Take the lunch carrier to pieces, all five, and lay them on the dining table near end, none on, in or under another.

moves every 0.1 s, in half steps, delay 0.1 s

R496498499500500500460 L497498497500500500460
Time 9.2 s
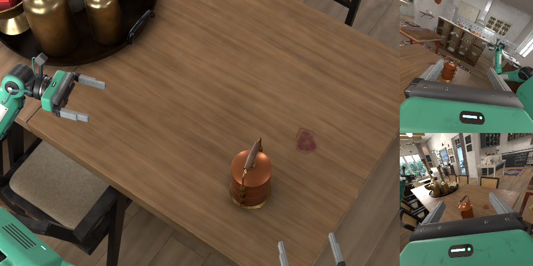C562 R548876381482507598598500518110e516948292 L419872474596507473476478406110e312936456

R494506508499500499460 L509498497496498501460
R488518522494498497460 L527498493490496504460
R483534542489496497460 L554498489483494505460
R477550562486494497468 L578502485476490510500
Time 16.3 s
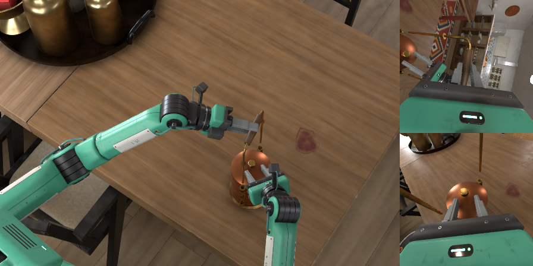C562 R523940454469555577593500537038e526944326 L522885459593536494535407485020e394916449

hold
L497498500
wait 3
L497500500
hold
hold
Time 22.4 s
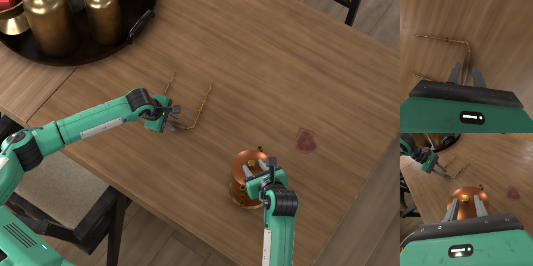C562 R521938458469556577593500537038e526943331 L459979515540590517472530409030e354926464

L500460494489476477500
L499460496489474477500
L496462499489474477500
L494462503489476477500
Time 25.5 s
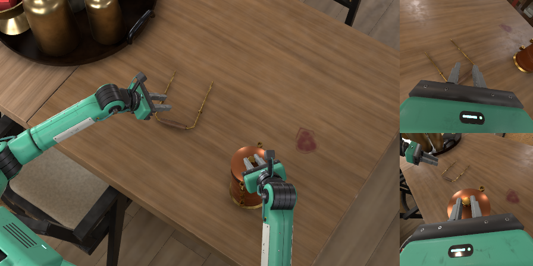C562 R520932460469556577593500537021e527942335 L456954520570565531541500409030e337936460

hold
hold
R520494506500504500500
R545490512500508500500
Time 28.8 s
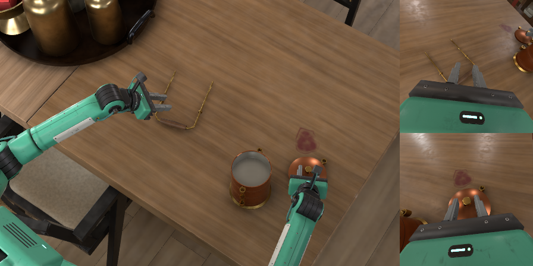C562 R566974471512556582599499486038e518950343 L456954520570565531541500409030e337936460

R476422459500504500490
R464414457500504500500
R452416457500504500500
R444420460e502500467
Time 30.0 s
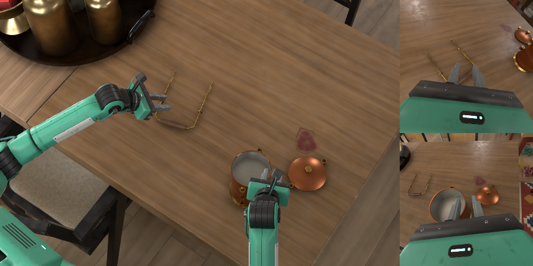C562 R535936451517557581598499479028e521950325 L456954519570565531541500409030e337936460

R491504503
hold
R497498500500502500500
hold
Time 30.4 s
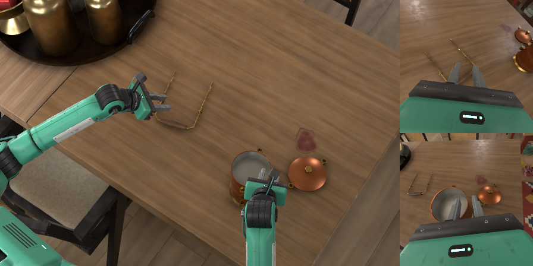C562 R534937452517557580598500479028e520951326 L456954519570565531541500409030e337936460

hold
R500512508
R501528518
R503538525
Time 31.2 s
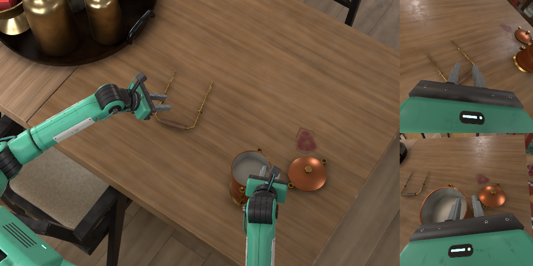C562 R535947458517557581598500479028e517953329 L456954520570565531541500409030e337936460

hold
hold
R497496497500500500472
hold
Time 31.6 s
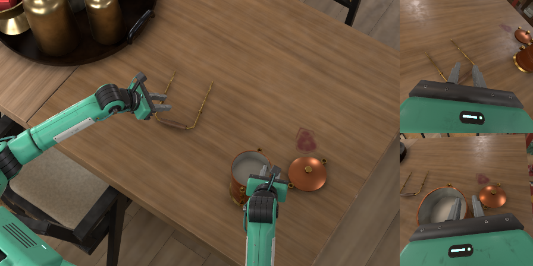C562 R535948459517556581598500479026e517954329 L456954520570565531541500409030e337936460

hold
hold
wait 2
R499482499
R499468499
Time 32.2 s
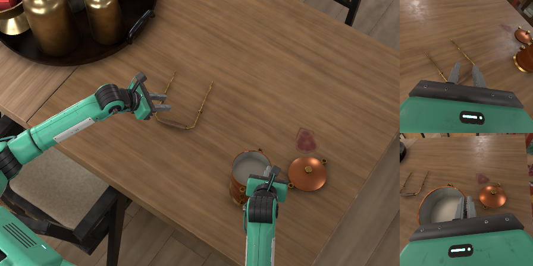C562 R535948459517557581598499479005e517954329 L456954520570565531541500409030e337936460

R499460499
R496466499501500501500
R497478500
hold
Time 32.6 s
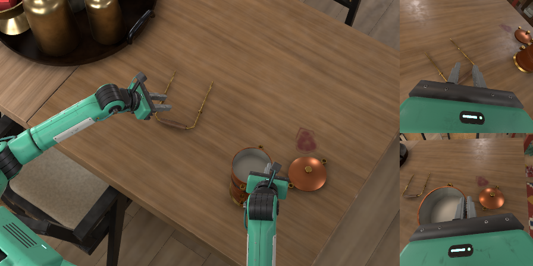C562 R535942459517557581598499480005e519952331 L456954520570565531541500409030e337936460

hold
hold
R476494504501498501500
R450492515501494501500
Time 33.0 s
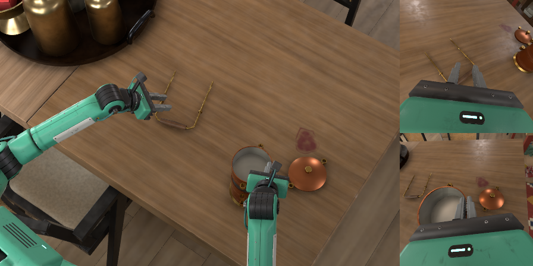C562 R535941459517556581598500480005e519952331 L456954520570565531541500409030e337936460

R420492527501490501500
R399494534500486500500
R389500538500484500500
R388508537501482501500
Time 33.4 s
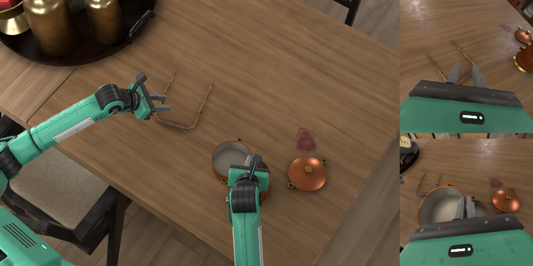C562 R518941465511556582599500487005e515954337 L456954520570565531541500409030e337936460

R392520535501482501500e457524542
R396534534501484501500e454526536
R405554531500484500500e457526525
R419570526500484500500
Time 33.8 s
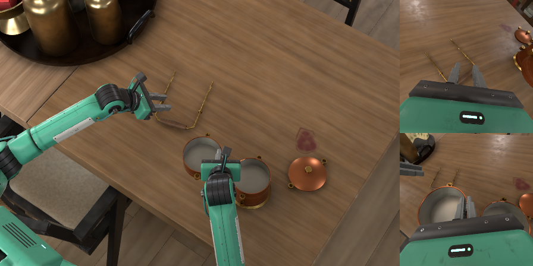C562 R496947473501556583600500499005e507959345 L456954520570565531541500409030e337936460

R439584518501484501500
R456592509500484503500
R476584504499486501500
R490566498500490500500
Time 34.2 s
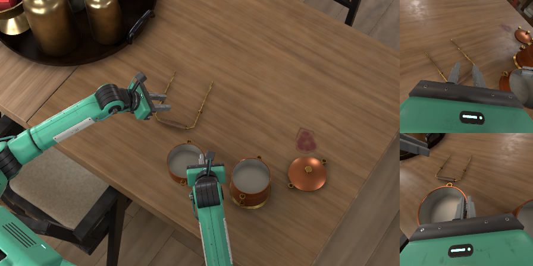C562 R485965477491556582599500511005e501963345 L456954520570565531541500409030e337936460

R497546497
R499528496
R499510499
R499502499
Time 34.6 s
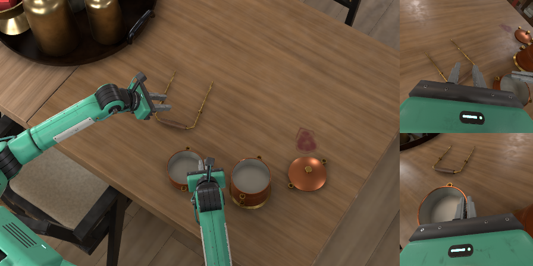C562 R484974477489556582599500514005e500965342 L456954520570565531541500409030e337936460

hold
hold
R499502499500500500523
hold
hold
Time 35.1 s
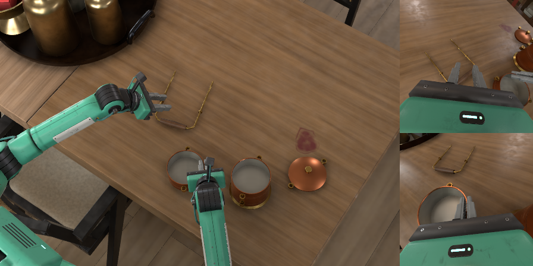C562 R484974477489557582599499514015e500965342 L456954520570565531541500409030e337936460

hold
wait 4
R501498499
hold
hold
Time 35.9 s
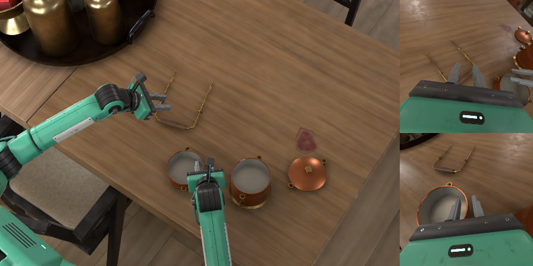C562 R484975477489556582599500514028e500965342 L456954520570565531541500409030e337936460

hold
R500480489
R505460479
R515438463500506500500
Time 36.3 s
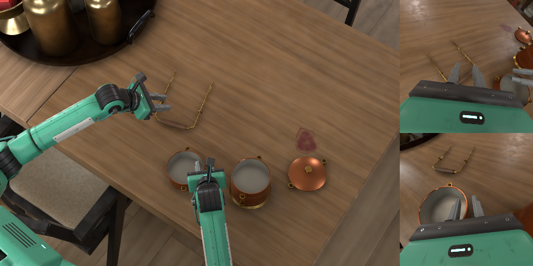C562 R484972476489556582599499514028e500965342 L456954520570565531541500409030e337936460

R526426452500514500500
R543426444500518500500
R559434443500518500500
R570448443500516500500
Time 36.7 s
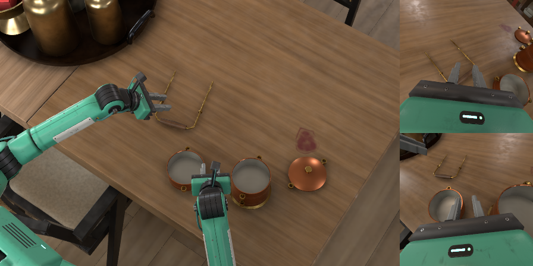C562 R491958466497556583600500504028e504963336 L456954520570565531541500409030e337936460

R571460447500516500500
R557472461500512500500
R536482474500508500500
R519490488
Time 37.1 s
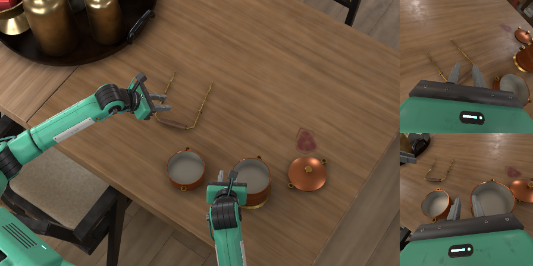C562 R505951457505556582600500495028e510960328 L456954519570565531541500409030e337936460

R507494493
hold
hold
hold
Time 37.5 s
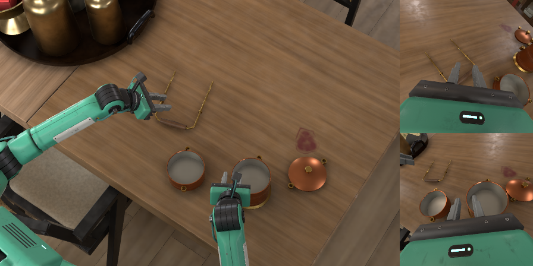C562 R506950455506556582600500493028e511959326 L456954520570565531541500409030e337936460

hold
hold
R497498500
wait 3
R497512508500502500500
R498528518
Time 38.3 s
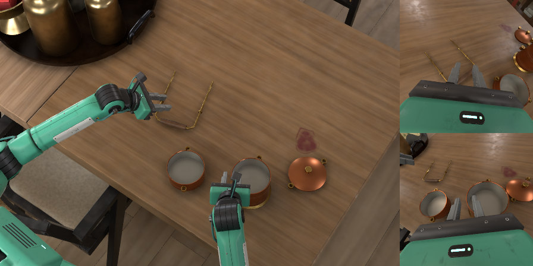C562 R506950456506556582600500493028e511959326 L456954520570565531541500409030e337936460

R500538525
R501538527
R500532523
R500522517
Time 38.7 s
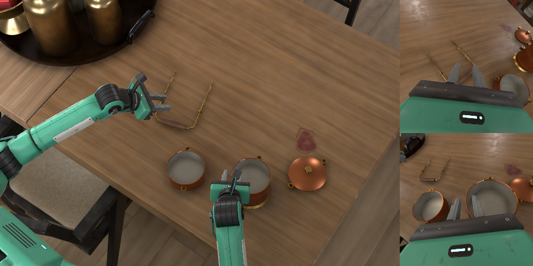C562 R507958461506557582600500493028e508961329 L456954520570565531541500409030e337936460

R498510507
R499502501
hold
R499498499500502500472
hold
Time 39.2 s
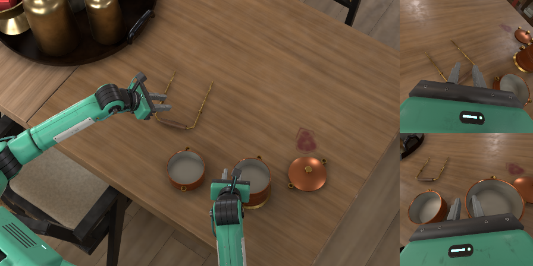C562 R507961463506556582600500493028e507962330 L456954520570565531541500409030e337936460

R499498499500500500500
hold
hold
hold
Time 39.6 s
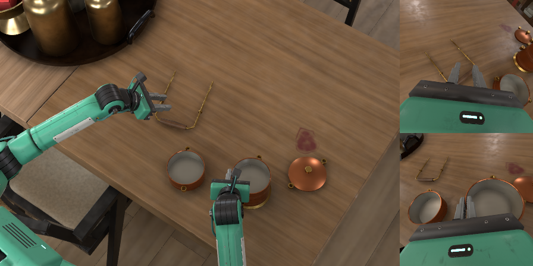C562 R507961463506557582600500492005e507962330 L456954520570565531541500409030e337936460

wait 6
R501482499
R501466499
R499460499
R497468497
R499478499
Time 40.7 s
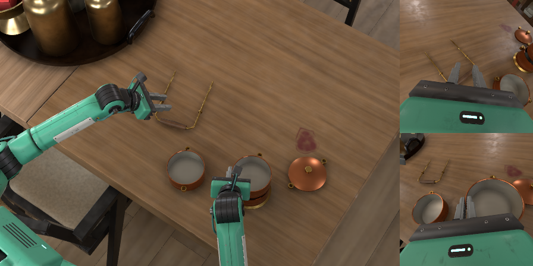C562 R507956463506557582600501492005e508961332 L456954520570565531541500409030e337936460

hold
hold
hold
R497494517501498499500
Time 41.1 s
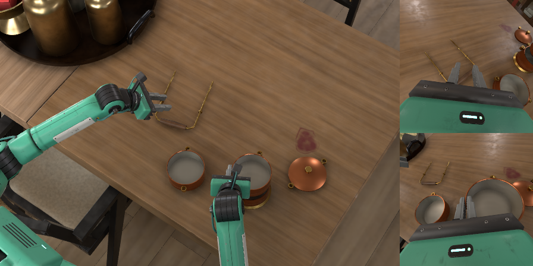C562 R507954463506557582600500492005e509960333 L456954520570565531541500409030e337936460

R494492542501496499500
R489492572500494497500
R488494593499492499500
R487496602500490500500
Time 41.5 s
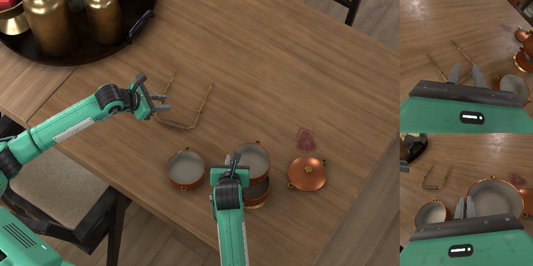C562 R506953474504556582600500496005e508959341 L456954520570565531541500409030e337936460

R487502602501490499500
R486516600501490499500
R487530596501490499500
R489550578501492499500
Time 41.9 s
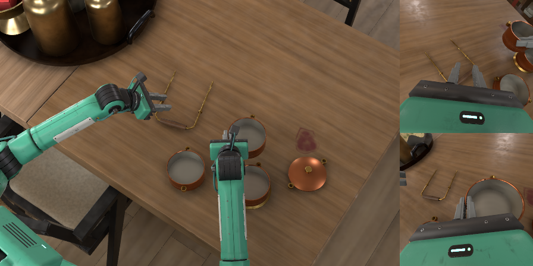C562 R504956496497556582600500503005e505955360 L456954520570565531541500409030e337936460

R492566558500492497500
R494568531499494499500
R498556513500496500500
R497540500
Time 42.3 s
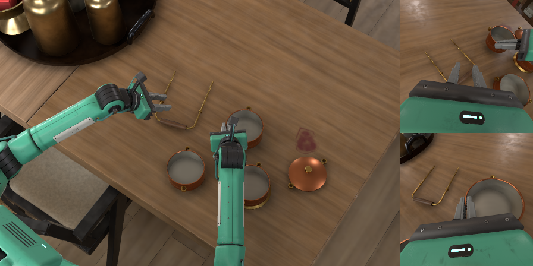C562 R502969507493557582600500509005e501952370 L456954520570565531541500409030e337936460

R499526496501498499500
hold
R500502497
hold
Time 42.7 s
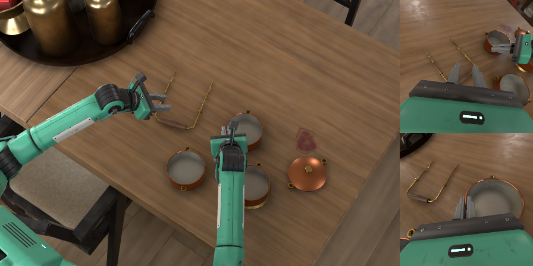C562 R502974507492556582600500510005e500953369 L456954520570565531541500409030e337936460

hold
R499500499500500500523
hold
hold
hold
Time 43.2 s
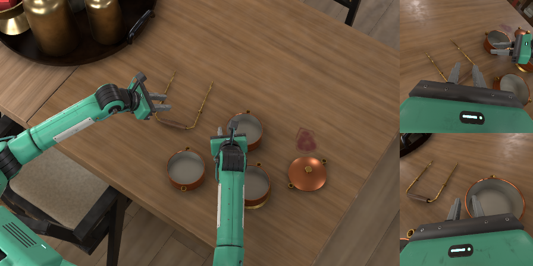C562 R502974507492557582600500510028e500953370 L456954520570565531541500409030e337936460

R500486492
R502468484
R505440476
R506414472e520490492
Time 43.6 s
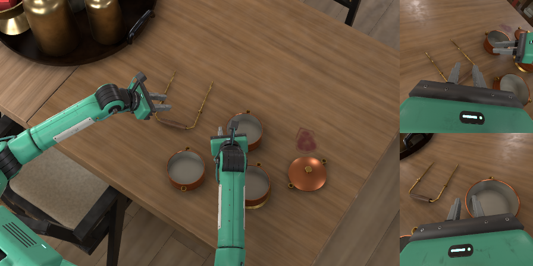C562 R503970505492557582600500510028e501953368 L456954520570565531541500409030e337936460

R510402479
R513404493
R514420506
R511444509
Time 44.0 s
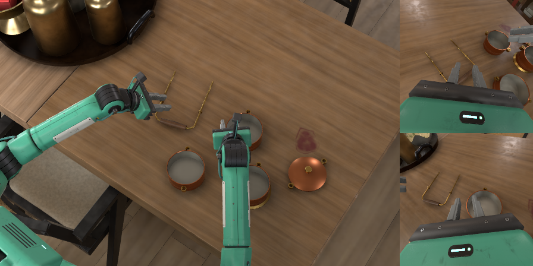C562 R505951502492556582600500510028e506950368 L456954520570565531541500409030e337936460

R504466507
R501482501
R499494499
hold
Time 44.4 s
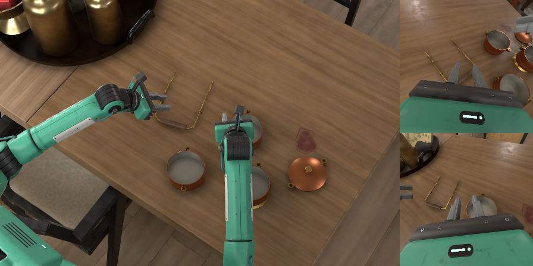C562 R506945504492557582600500510028e508946371 L456954520570565531541500409030e337936460

hold
hold
hold
hold
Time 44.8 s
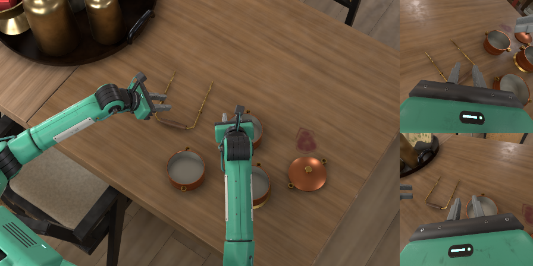C562 R506946504492557582600500510028e508946371 L456954520570565531541500409030e337936460

hold
hold
hold
hold
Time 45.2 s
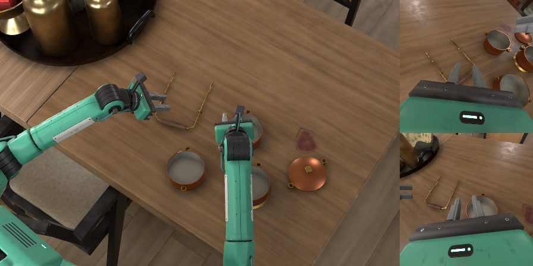C562 R506946504492557582600500510028e508946371 L456954520570565531541500409030e337936460

done
